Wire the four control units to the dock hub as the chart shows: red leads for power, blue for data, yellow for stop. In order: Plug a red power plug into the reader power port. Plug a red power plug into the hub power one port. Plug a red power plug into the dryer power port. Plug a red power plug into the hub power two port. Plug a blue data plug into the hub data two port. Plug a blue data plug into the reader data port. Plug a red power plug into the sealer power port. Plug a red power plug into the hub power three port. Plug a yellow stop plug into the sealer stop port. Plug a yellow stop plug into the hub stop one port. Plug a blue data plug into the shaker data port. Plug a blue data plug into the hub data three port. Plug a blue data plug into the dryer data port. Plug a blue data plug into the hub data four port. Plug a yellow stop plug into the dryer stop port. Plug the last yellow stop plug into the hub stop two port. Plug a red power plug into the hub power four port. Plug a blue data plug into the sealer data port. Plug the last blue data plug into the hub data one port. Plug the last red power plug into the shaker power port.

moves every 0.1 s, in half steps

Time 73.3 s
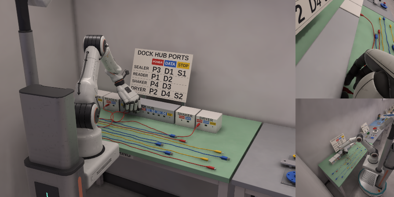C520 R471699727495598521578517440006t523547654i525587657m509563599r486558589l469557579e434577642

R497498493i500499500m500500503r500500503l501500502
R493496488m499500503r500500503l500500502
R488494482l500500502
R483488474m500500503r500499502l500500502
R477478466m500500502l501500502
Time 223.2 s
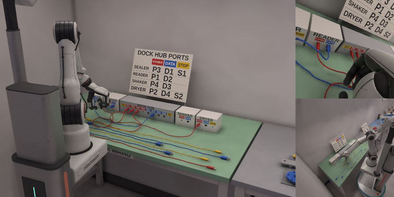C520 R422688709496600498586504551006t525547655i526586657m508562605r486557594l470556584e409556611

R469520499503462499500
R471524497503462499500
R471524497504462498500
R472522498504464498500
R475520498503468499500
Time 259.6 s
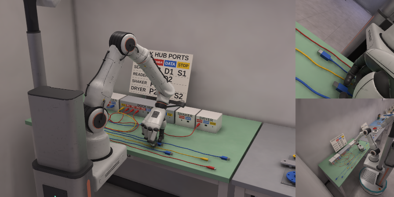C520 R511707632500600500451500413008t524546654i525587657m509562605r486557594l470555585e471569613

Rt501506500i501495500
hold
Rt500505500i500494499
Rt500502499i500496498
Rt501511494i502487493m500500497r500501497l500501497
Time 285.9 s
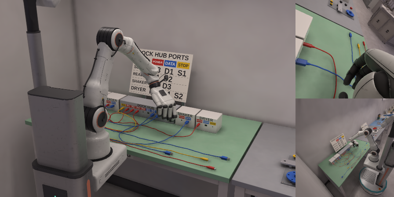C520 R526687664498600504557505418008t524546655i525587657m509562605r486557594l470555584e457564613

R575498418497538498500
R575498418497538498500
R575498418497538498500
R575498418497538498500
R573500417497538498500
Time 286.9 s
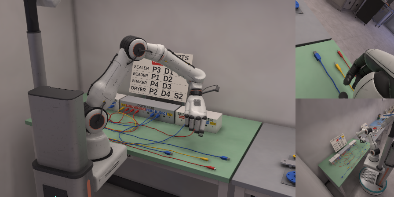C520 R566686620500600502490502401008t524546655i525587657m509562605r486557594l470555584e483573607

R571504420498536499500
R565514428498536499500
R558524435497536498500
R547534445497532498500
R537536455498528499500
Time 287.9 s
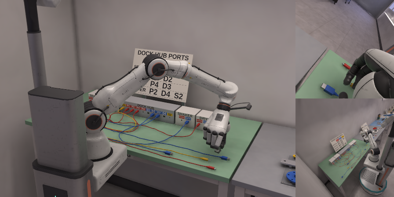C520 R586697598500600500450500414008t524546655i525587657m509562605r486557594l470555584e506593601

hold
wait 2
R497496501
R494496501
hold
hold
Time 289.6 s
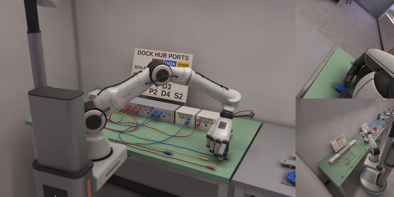C520 R589706596500600500451500413008t524546655i525587657m509562605r486557594l470555584e511600601

R498504499
R498502499
hold
R497498501
hold
Rt500503500i500497500
Rt500505500i500494500
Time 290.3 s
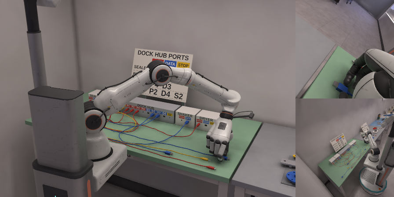C520 R589707596500600500451500413007t524546655i525587657m509562605r486557594l470555584e511600601

hold
Rt500504500i500494500
Rt501507496i502492495m500500498r500500498l500500499
Rt502516491i503484490m500499495r500500496l500500496
Rt503523487i505478485r500500496l501500496
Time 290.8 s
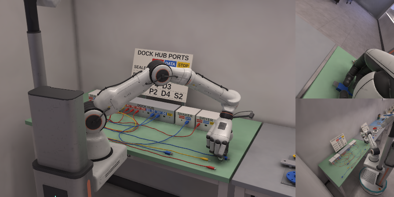C520 R589707596500600500451500413001t524550655i526582657m509562604r486557593l470555584e511600601

Rm500500495r500500496l501501496
Rt503524487i505477486m500500495r500500496l501501496
Rr500500496
Rm500500496r499501496l500501497
Rm500500496r499501496l500501497
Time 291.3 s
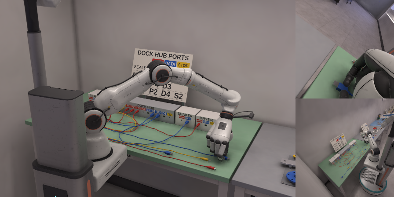C520 R589707596500600500451500413000t524550654i526582657m510561596r487557586l470557577e511600601

R498494499m500500496r500501496l500501497
R498488499m500501496r500501497l500501497
R496478502501496498500
R494470506499490497500m500502498r499502498l500501499
R492458512498480496500
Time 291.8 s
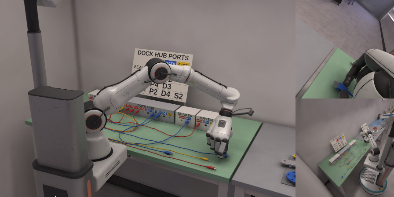C520 R589703597501600500454501411001t524550654i526582657m510563590r486559581l469559573e509596601

R490452515498472496500
R488444518498468496500m500501499r500502499
R488444518497466493500
R486448524497462493500
R483456529497462493500
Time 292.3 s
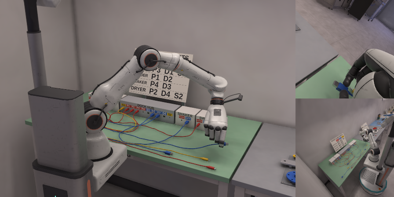C520 R587691601506600499479501402001t524550654i526582657m510564589r486561580l469559573e496582602

R480470537499464494500
R475480544500464493500
R473490551500464493500
R469494556500464493500
R468498558502464494500
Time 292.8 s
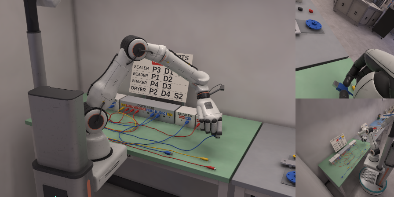C520 R582685613512599501515500401001t524550654i526582657m510564589r486561580l469559573e483571603

R469498556502464494500
R471498558503464495500
R471498558504462493500
R471500553504462493500
R474506550506464494500
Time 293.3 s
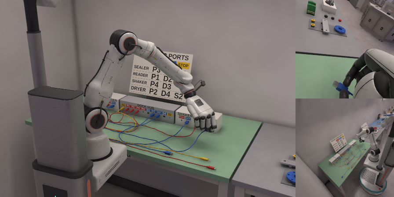C520 R575685629516598508548499412001t524550654i526582657m510564589r486561580l469559573e472565603

R478514543505464496500
R480520537505464496500
R483524532506464494500
R485526529506464494500
R488526525508466496500
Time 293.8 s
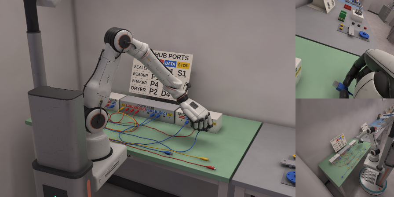C520 R569690641516597517575499434001t524550654i526582657m510564589r486561580l469559573e467563601

R487524523507470497500
R490516515504478498500
R494508508504486498500
hold
R500500500
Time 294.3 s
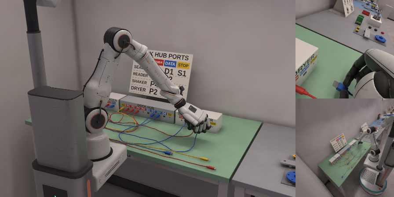C520 R567695646514596524587499451001t524550654i526582657m510564589r486561580l469559573e467563600

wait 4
R499498497
hold
hold
hold
R504500505496500502500
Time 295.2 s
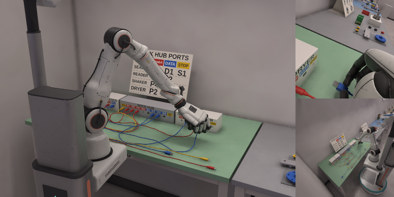C520 R567696646514596524587500451001t524550654i526582657m510564589r486561580l469559573e467563600

R509502516489500505500
R517504528482500509500
R522506539475500512500
R523506544473500515500
R520506545474500514500
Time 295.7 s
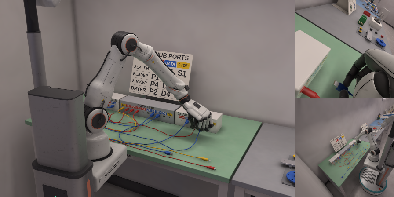C520 R571697653505600506587499451001t524550654i526582657m510564589r486561580l469559573e475569610

R518504538482500509500
R514504529489500505500
R512500522
R509498518
R508496513
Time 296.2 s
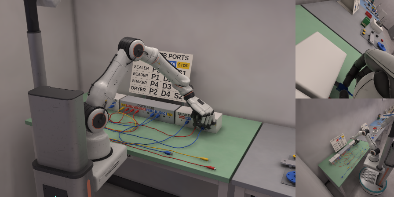C520 R575698661499600496587499451001t524550654i526582657m510564589r486561580l469559573e480576618

R507498512
R505498513
R505498513
R505498513501502498500
R505498513503504499500
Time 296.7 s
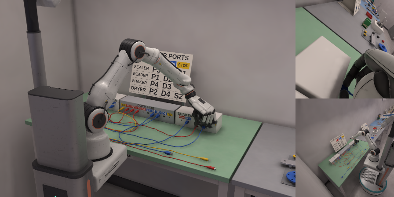C520 R577698664500600497587499450001t524551654i525582657m510564589r486561580l469559573e482579620

R505498518501504498500
R505498518500504500500
R505498521500504500500t506523488i506476484
R506498523501504498500
R504498522
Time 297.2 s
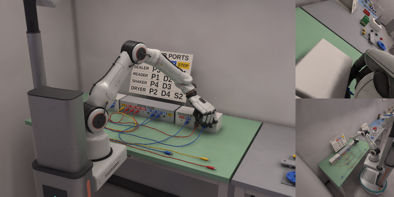C520 R578698666499600498584499446000t519552654i525582657m510564589r486561580l469559573e483581622

R504496519
hold
hold
hold
hold
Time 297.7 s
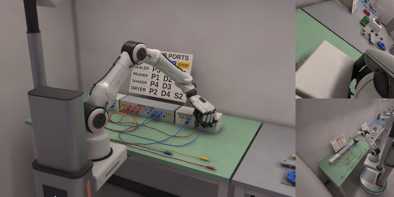C520 R579698668500600498584499446001t519552654i525583657m510564589r486561580l469559573e483582622

R500498507498500499500
R498498503
R497498498
R496498495
hold
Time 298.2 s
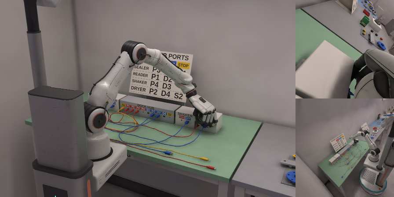C520 R579698668500600498584499446001t520551654i525582657m510564589r486561580l469559573e483581622

hold
Rt504512494i503487493
Rt499500500i500499500
Rt500499500i500501500
Rt500498500i499502500
R497500498500500500500t500498500i499502500
Rt500497500i500502499
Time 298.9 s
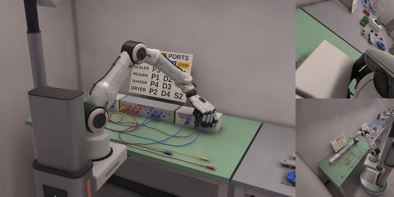C520 R578698667500600497584499446003t520550654i525585658m510564589r486561580l469559573e483581622

Rt500495500i500504499
Rt500494501i500503500
Rt500494501
hold
R497500498t500496501
R494500494
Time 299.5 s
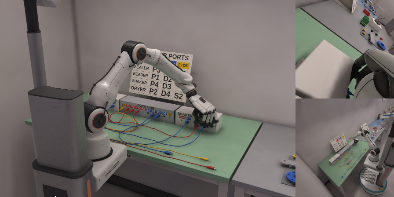C520 R578698667499600498584499446010t520545653i525588658m510564589r486561580l469559573e483581622

R491498489t500497502
R488498482
R483492474r501500500l499500500
R476482467
R470468463t501502500m500499504r500499502l500499502
